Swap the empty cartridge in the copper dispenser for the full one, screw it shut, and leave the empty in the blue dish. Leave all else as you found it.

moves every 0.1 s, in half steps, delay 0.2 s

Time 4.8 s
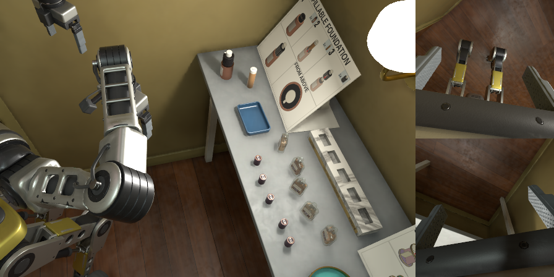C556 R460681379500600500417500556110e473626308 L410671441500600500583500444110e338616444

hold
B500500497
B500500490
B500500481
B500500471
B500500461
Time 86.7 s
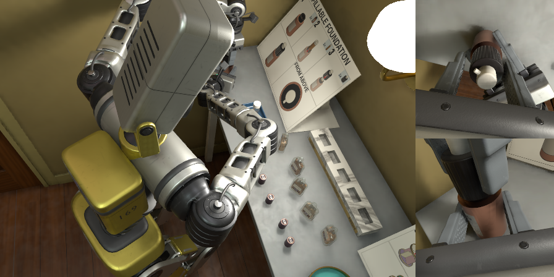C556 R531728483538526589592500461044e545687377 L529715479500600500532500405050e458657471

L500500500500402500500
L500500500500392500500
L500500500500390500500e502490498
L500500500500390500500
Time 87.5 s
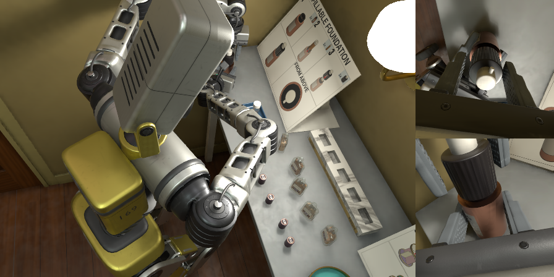C556 R531728483538526589592500461044e545687377 L529715479500600500598500519050e458655470

L500500498500390498500
L500500500500390500500
L500500502500390500500
L500500502500390500500
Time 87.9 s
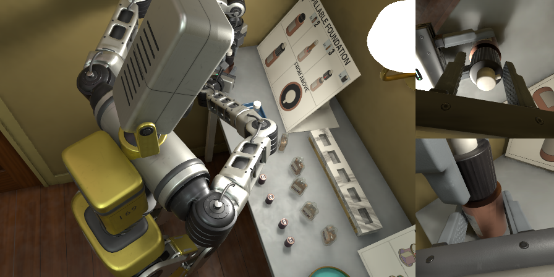C556 R531728483538526589592500461044e545687377 L529715479500600500554500584050e458653470

L500500500500392500500e504490497
L500500500500392500500
L500500500500390500500
L500500500500390500500
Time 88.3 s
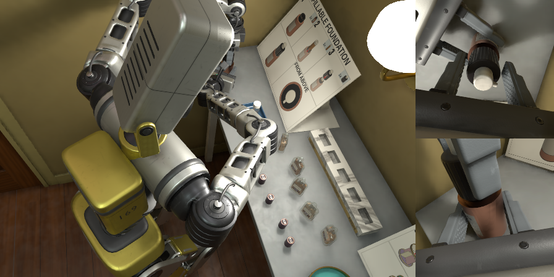C556 R531728483538526589592500461044e545687377 L529715479500600500477500597050e458651470

L500500500500390500500e501486496
L500500500500390500500
L500500500500392500500
L500500500500392500500
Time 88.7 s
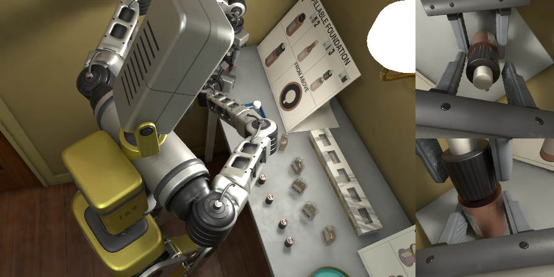C556 R531728483538526589592500461044e545687377 L529715479500600500413500550050e458649469

L500500500500390500500
L500500500500390500500e503482493
L500500500500390500500
L500498500500392500500
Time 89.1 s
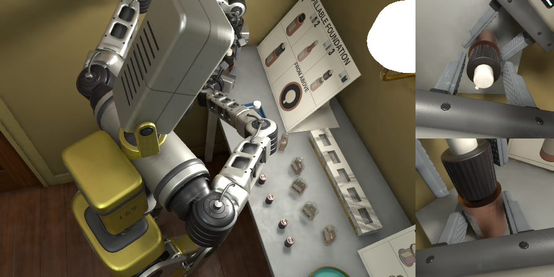C556 R531728483538526589592500461044e545687377 L529715479500600500404500472050e459647468

L500500500500392500500
L500500500500390500500
L500500500500414500500
L500500500500458500500
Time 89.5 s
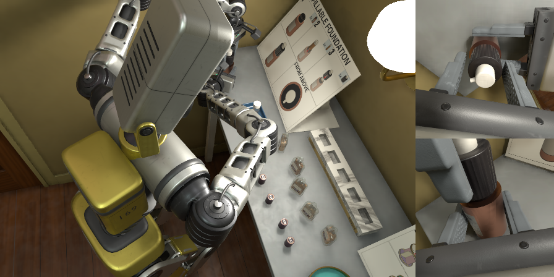C556 R531728483538526589592500461044e545687377 L529715479500600500454500411050e460644467

hold
hold
L498500500500500500460
L500500500500500500460
